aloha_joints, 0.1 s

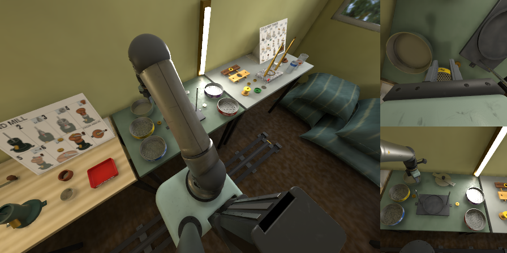R joints -4 38 -9 93 7 50 46, 601 -22 131, 0 0 -100, -81 -59 0, 26. Torso joints 473. Camera -10 110 731, 45 -31 -84, -57 -82 0
[-0.071, 0.670, -0.156, 1.615, 0.126, 0.868, 0.808, 0.24, 0.473]

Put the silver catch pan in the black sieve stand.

[-0.112, 0.768, -0.168, 1.536, 0.155, 0.852, 0.916, 0.24, 0.473]
